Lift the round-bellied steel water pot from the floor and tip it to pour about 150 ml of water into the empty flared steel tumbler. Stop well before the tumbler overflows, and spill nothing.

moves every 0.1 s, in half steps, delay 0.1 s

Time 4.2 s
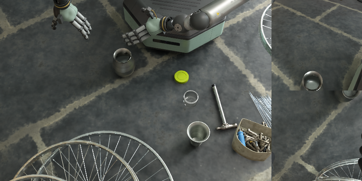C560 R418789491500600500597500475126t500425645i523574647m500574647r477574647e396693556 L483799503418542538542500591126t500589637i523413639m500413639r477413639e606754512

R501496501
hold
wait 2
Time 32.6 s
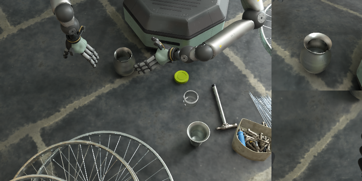C560 R418841491500600500597500476126t500425645i523574647m500574647r477574647e396745556 L492846498420546538541497591126t500592635i523410636m500410636r477410636e611805511

hold
hold
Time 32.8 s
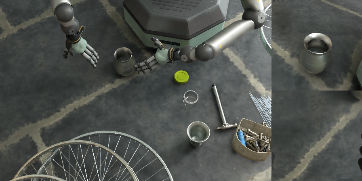C560 R418841491500600500597500476126t500425645i523574647m500574647r477574647e396745556 L492846498420546538542497591126t500592635i523410636m500410636r477410636e611805511

hold
hold
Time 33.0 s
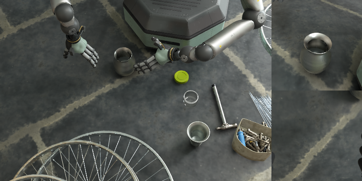C560 R418841491500600500597500476126t500425645i523574647m500574647r477574647e396745556 L492846498420546538542497591126t500592635i523410636m500410636r477410636e611805511

hold
hold
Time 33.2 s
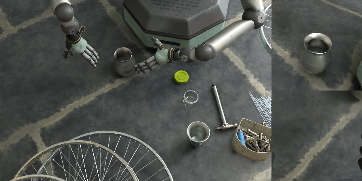C560 R418841491500600500597500476126t500425645i523574647m500574647r477574647e396745556 L492846498420546538542497591126t500592635i523410636m500410636r477410636e611805511

hold
hold
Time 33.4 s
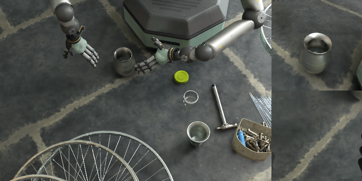C560 R418841491500600500597500476126t500425645i523574647m500574647r477574647e396745556 L492846498420546538542497591126t500592635i523410636m500410636r477410636e611805511

hold
hold
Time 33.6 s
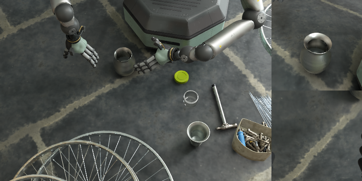C560 R418841491500600500597500476126t500425645i523574647m500574647r477574647e396745556 L492846498420546538542497591126t500592635i523410636m500410636r477410636e611805511

hold
hold
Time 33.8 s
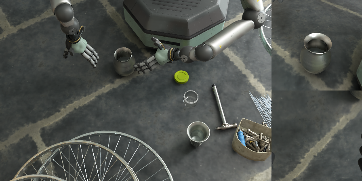C560 R418841491500600500597500476126t500425645i523574647m500574647r477574647e396745556 L492846498420546538542497591126t500592635i523410636m500410636r477410636e611805511

done
